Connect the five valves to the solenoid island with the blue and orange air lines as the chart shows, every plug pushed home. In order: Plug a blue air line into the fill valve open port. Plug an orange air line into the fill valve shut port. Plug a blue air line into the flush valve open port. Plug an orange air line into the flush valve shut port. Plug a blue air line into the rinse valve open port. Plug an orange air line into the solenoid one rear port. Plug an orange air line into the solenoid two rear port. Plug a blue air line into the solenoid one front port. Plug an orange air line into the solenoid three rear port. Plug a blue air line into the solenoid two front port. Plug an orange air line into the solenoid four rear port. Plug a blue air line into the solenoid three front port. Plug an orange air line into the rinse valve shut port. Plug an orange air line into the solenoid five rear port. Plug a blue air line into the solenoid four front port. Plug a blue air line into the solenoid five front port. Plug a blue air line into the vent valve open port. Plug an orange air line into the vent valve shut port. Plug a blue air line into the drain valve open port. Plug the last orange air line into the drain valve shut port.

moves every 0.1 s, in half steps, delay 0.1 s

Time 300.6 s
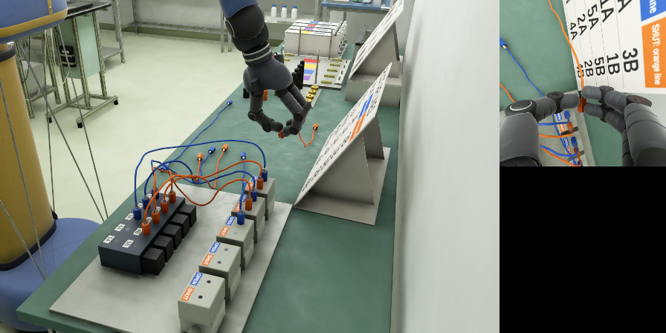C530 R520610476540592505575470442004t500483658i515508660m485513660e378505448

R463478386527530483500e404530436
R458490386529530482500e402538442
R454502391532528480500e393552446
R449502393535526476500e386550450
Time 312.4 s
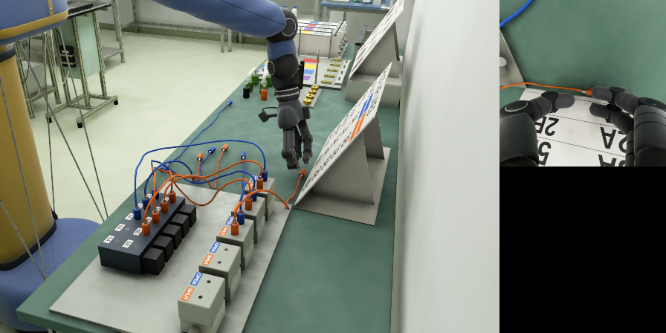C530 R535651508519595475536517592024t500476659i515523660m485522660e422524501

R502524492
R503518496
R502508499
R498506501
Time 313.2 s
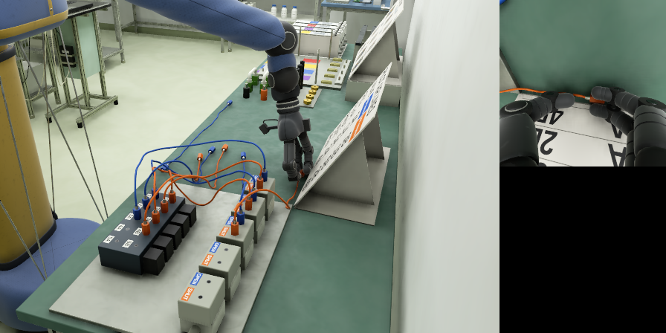C530 R535656507520595475537516592024t500476659i515522660m485522660e422528502

R481498506
R473498508m500501501
R466498509
R465498510i500501501
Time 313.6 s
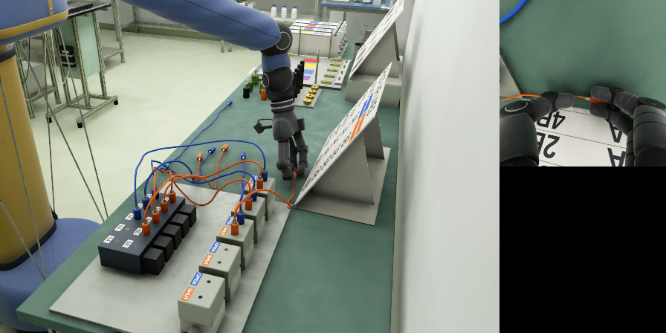C530 R530656508520595475537516592024t500476659i515522660m485522660e420527496

R463498511
R462498509
R464498508i500501501
R465498507
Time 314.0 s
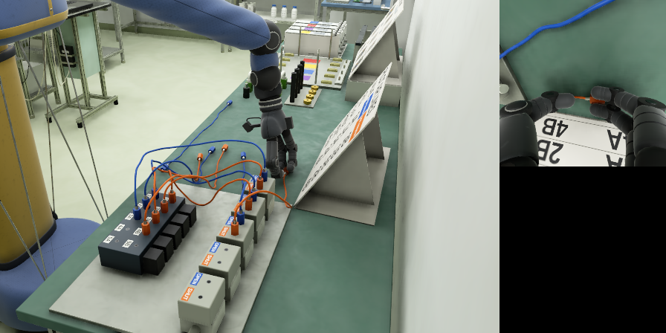C530 R523656509520595475537516592024t500476659i515522660m485523660e416526490

R470498507
R479498507e498498496
R486490508i500501501
R490482507501498502500
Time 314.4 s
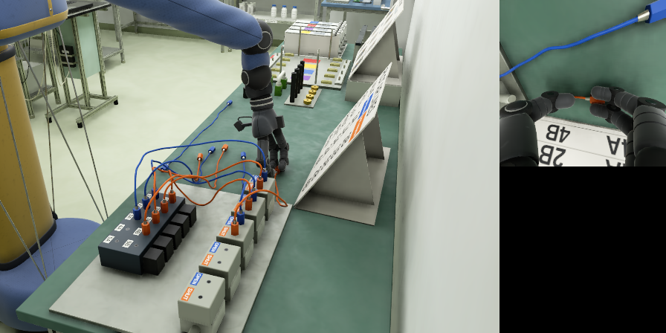C530 R518655511520595475536517592024t500476659i515522661m485523660e414524487

R495474507502488508500i500501500
R495470507503472514500i500500499
R495474507502448520500
R497478504501430522500
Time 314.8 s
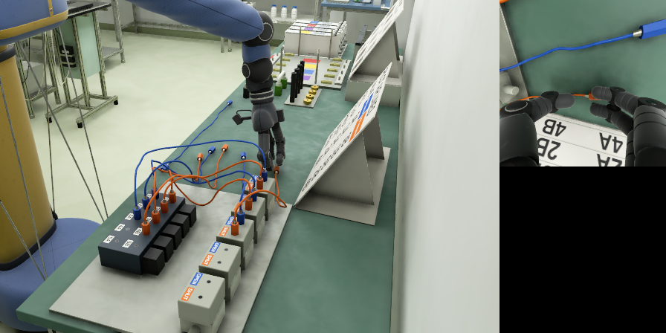C530 R517651512516597481514517597024t500476658i515523660m485523661e414519486

R500482504500420525500e516470525
R500484504501414522500e519468526
R501482506502412520500e519472526
R500484504503412519500e518478529
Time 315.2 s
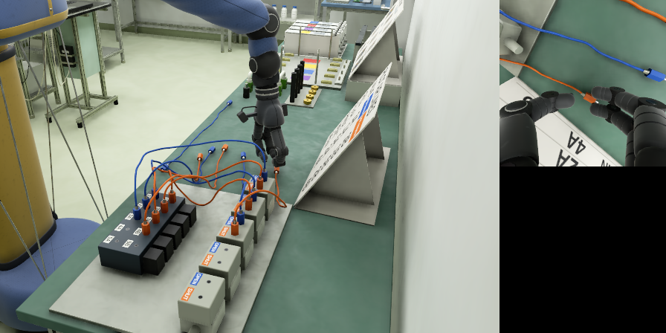C530 R517648512509599489452514587024t500476658i515523660m485523661e417512490

R505484504504414516500e521480534
R505488502505418513500
R507486505506428511500e517508527
R506488503505440509500e513516527
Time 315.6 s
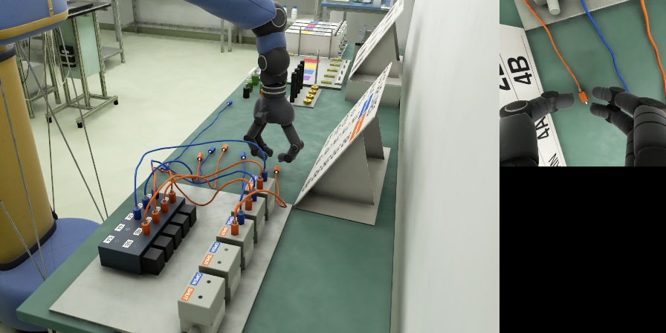C530 R519645513503600497410504544024t500476658i515523660m485523661e420507495

R505494502503456505500e511522521
R505492504503472501500
R501494502501486502500e507522512
R503490501500492500500
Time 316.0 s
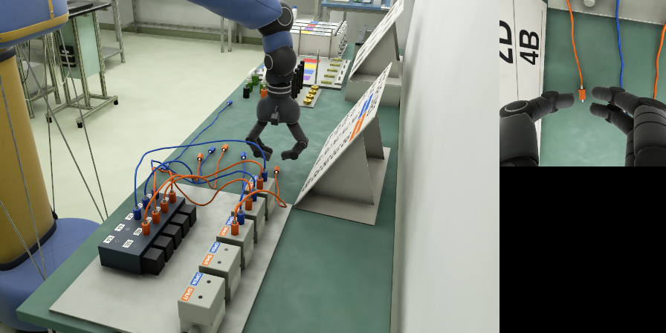C530 R520644513501600500402501521024t500476658i515523660m485523661e421509496

R498498505500496500500
R497498504500498500500
hold
hold
hold
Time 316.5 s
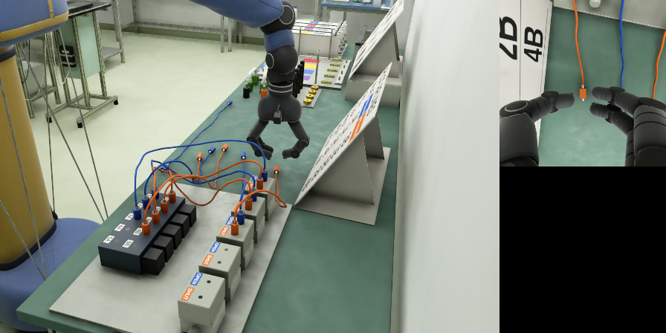C530 R520644513500600500402500519024t500476658i515523660m485523661e421509496

R497510504500494500500t500501500i500499500m500498499
R497522504500488500500t500503499i500498499m500497499
R498530505498486501500t500501500i500499500m500499500
R500528504498484501500e509538525
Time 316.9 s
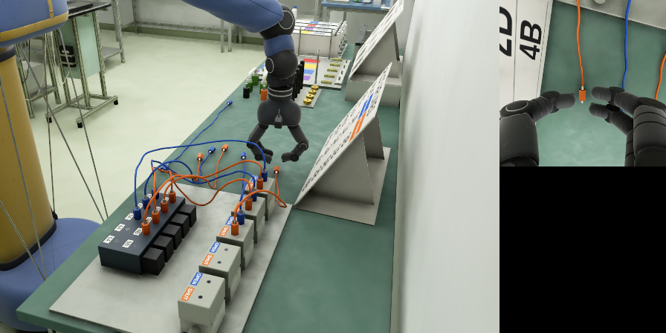C530 R520649514500600500401500512021t500478658i515521660m485521660e422512499

R498528505500488500500e506548515
R496526502499494498500
R496522502499498498500
R499516503
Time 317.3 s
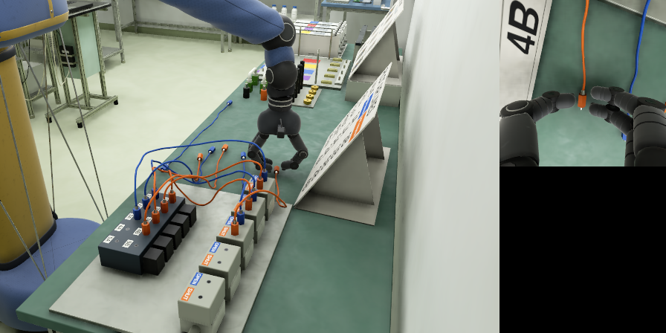C530 R520655514500600500400500506022t500477658i515522660m485521660e422518499

R497512504
R497506504
hold
R498496501
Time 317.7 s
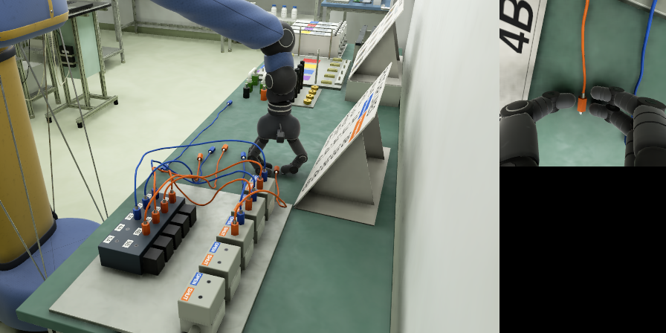C530 R520657514500600500400500506022t500477658i515522660m485521660e422520500

Rt500503500i500496500m500495500
Rt500504500i500495500
Rt500504500i500495500m500495500
Rt500504500i500495500m500495500
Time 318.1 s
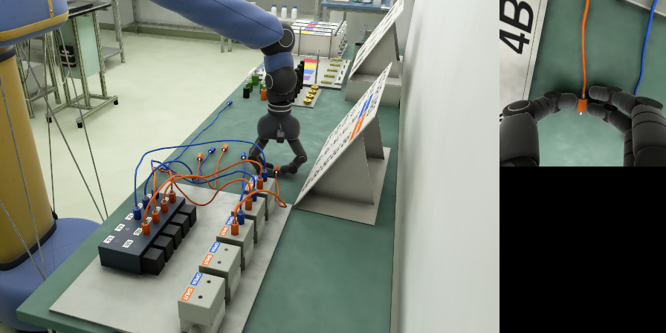C530 R520657514500600500400500506014t500481658i515517660m485517660e422519500

Rt500503500i500495500m500495500
Rt500503500i500495500m500495500
Rt500499500i500495500m500499500
Ri500495500
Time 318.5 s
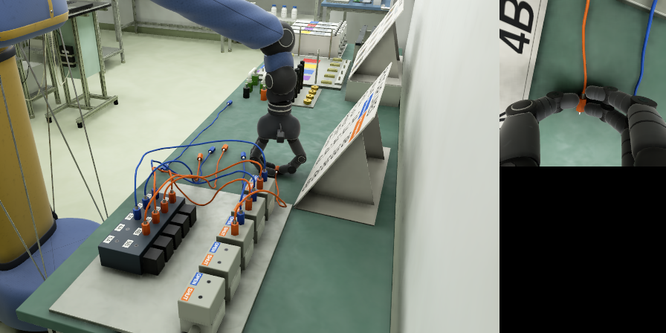C530 R520657514500600500400500506007t500483659i515512660m485513661e422519500

Ri500495500
Ri500495500
Ri500495500
Rt500501500i500498500m500499500
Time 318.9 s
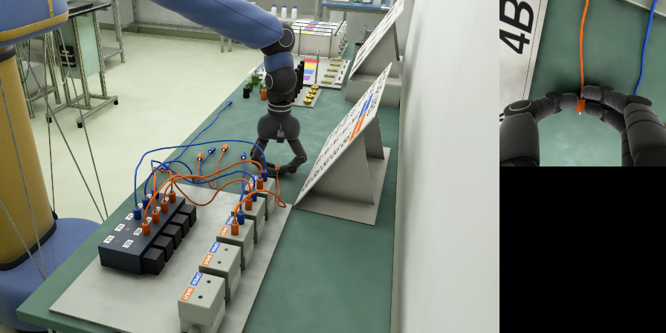C530 R520657514500600500400500506006t500481659i515507661m485513661e422519500

Rt500505498i500498498m500496498
R497492504i500498498
R497486504
R498476501
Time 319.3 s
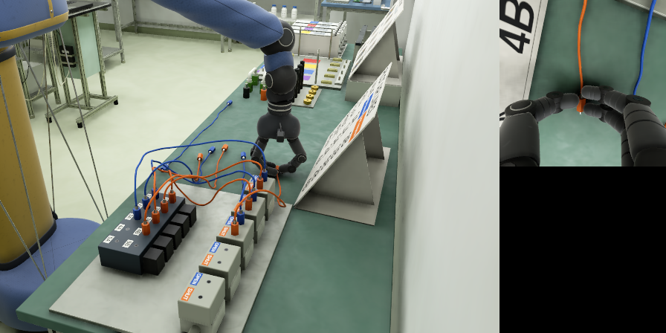C530 R520656514500600500400500506004t500483658i515507661m485512660e422519499

R498470501t500504498i500497498m500496498
R496472502t500505498i500496498
R496480502m500496498
R498488501t500506497i500495497m500495498
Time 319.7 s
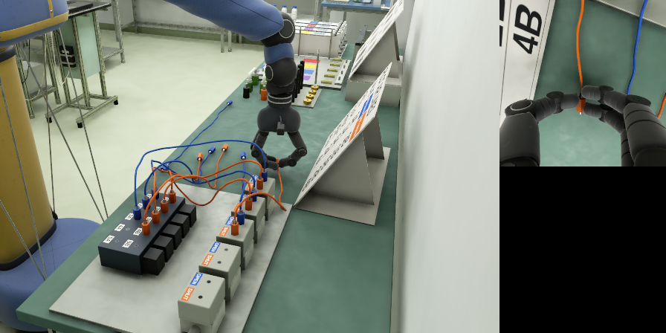C530 R520651514500600500400500506003t500483659i515507660m485512660e422515498

R499492503
Rt500507497i500494497
Rm500494497
hold
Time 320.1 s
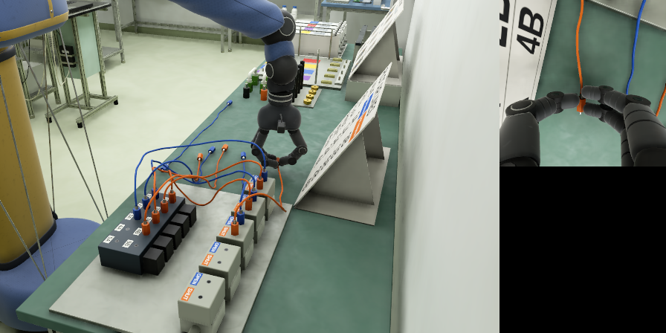C530 R521651514500600500400500506003t500484659i515507661m485512660e422515498

Rt500508496i500493496m500493497
R498492501
R501474497499500494500t500509495i500492495m500492496
R502452495500502488500
